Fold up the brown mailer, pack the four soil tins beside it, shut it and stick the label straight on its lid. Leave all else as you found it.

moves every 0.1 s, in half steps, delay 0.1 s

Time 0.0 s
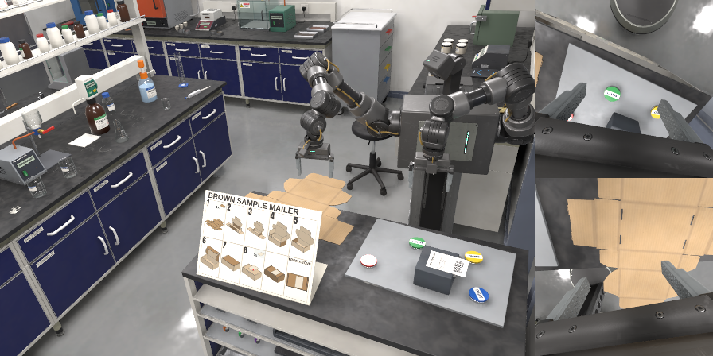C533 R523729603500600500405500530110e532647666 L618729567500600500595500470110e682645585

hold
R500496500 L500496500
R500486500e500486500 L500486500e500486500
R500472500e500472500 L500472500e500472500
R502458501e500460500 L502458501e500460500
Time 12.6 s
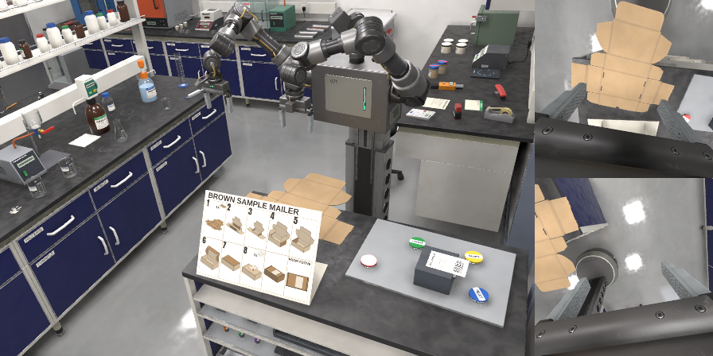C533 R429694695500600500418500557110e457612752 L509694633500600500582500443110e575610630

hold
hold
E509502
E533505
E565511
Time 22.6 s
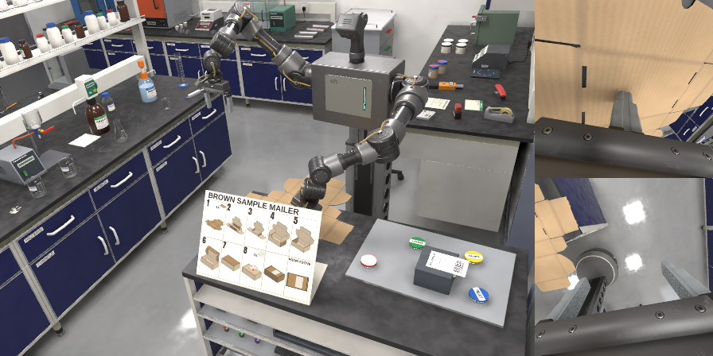C533 R429694696500600500418500557110e457612752 L506775597474590537425458551000e581692586

hold
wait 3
L502504499
L502508499
L502512499
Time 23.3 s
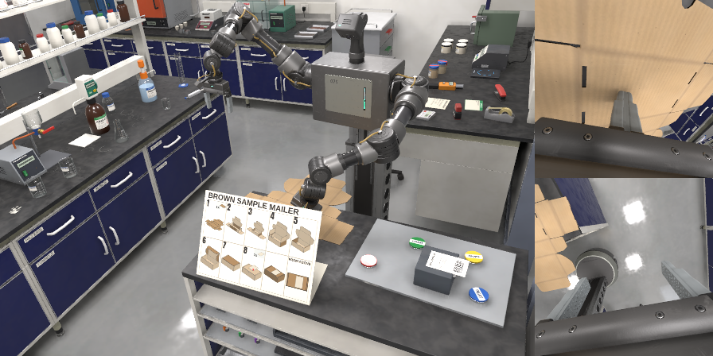C533 R429694696500600500418500557110e457612752 L506775597474589537425458551000e581692586

L502512499
L502512499
L502514499
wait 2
L502514499
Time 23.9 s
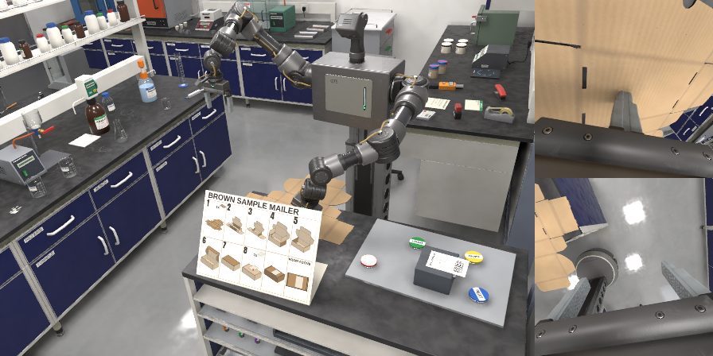C533 R429694696500600500418500557110e457612752 L506776597474589537426457551000e581693586

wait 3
R497500499
R495500503497500499500 L502516499
R491498508494498499500
R487498513493496497500
R484498519491496497500
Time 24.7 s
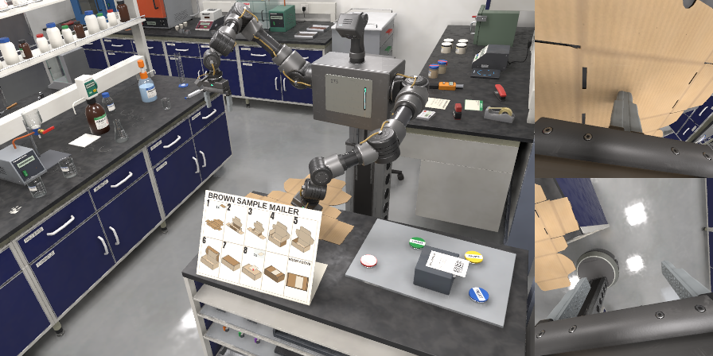C533 R429694698500600497417502556110e456613755 L506776597474589537426457551000e581693586

R480500524488494496500
R479502526485492496500
R479506529482492495500e497528563
R480510531481490496500
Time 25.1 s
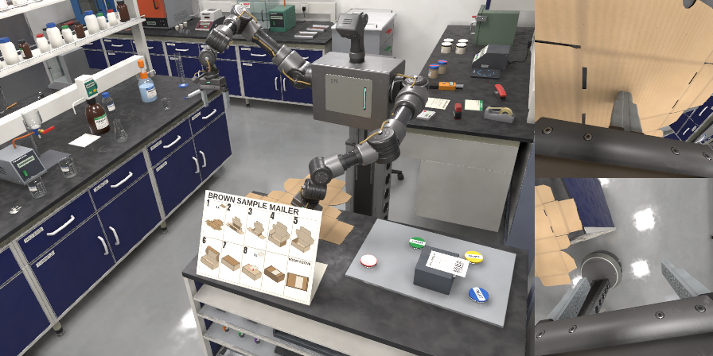C533 R425694703504599487415510552110e455617765 L506776597474589537426457551000e581693586

R482514530478486496500
R483520529475484495500
R484526523472482495500
R487532513471478496500
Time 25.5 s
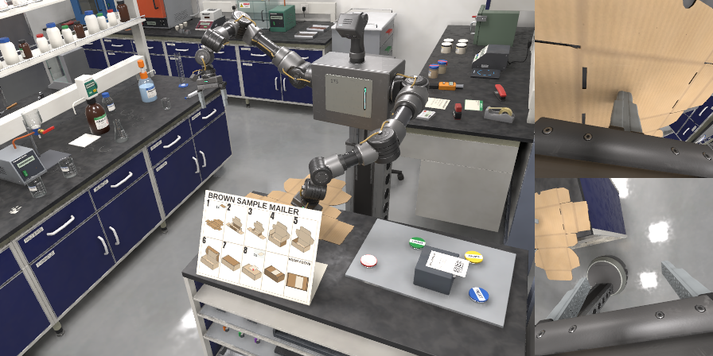C533 R422697710509595471411521540110e454627779 L506776597474589537426457551000e581693586

R494540502469474497500
R499544491466472499500
R503546476464468500500
R509546460462464502500e473606521
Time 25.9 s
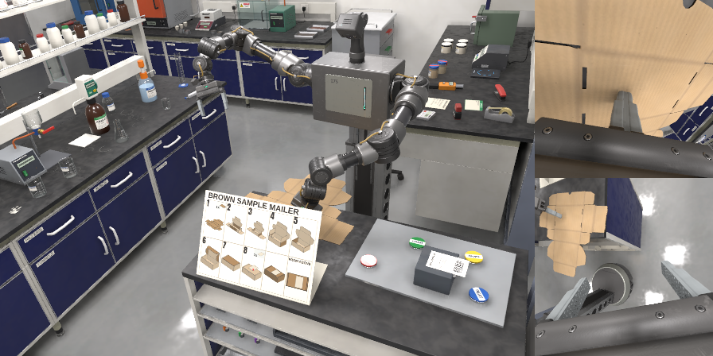C533 R421705710518586451406529516110e451645792 L506776597474589537426457551000e581693586

R516548445461462503500e469612504
R522548429462462504500e467612487
R526548417464462508500e464606469
R526546407467464508500e463600453
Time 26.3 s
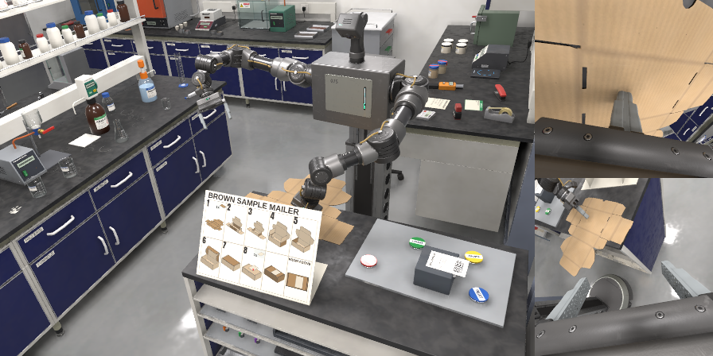C533 R425715699531570436405526482110e445667793 L506776597474589536426457551000e581693586

R527544399472468509500e464586437
R531546394478468510500e463572421
R535544389484470511500e462556410
R538540386490470514500e466542397
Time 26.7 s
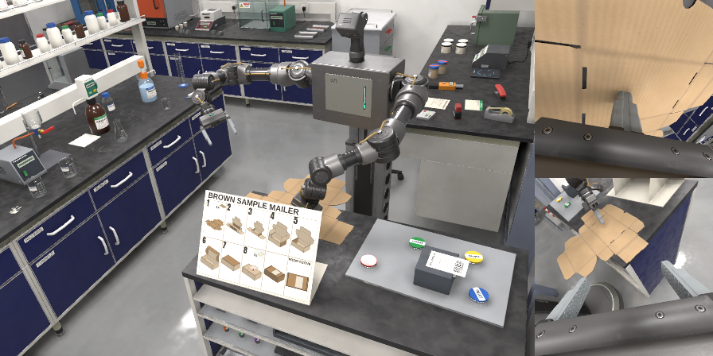C533 R431724678543560433411513455110e437686780 L506776597474589536426457551000e581693586

R541534387494470519500e469524391
R545528389497468524500e474504384 L502514499
R544520395498468528500e478488384
R543512400500466532500e485470382
